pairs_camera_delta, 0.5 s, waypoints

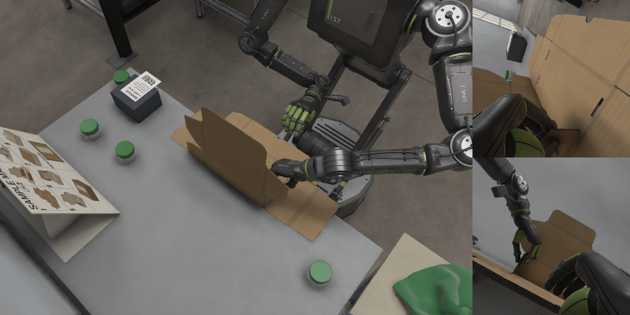R 195 -77 1238, -39 92 2, -36 -13 -93, 32, tips 15 24 124, 21 71 125, 4 72 125, -13 73 121, -27 75 109. L 114 91 1087, -35 74 57, 68 62 -38, 0, tips 17 -46 121, 22 -58 125, 3 -56 124, -12 -54 121, -27 -55 109. Base. Camera 1801, -2 -53 -85

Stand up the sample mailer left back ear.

R: position x=-2 y=+4 z=+0 rotation rx=+0.2 ry=+0.0 rz=+0.0 grip=+3 thumb thumb_x=+0 thumb_y=-3 thumb_z=+1 index index_x=+0 index_y=+1 index_z=+0 middle middle_x=+0 middle_y=+0 middle_z=+0 ring ring_x=+0 ring_y=+0 ring_z=+0 little little_x=+0 little_y=+1 little_z=+0 | L: position x=+3 y=+12 z=+12 rotation rx=+0.2 ry=+1.0 rz=-1.1 thumb thumb_x=+3 thumb_y=-29 thumb_z=-18 index index_x=-3 index_y=+22 index_z=-10 middle middle_x=+1 middle_y=+9 middle_z=-4 ring ring_x=+0 ring_y=+4 ring_z=-1 little little_x=+0 little_y=+0 little_z=+0 | base forward=+0 left=+0 turn_left=+0.0
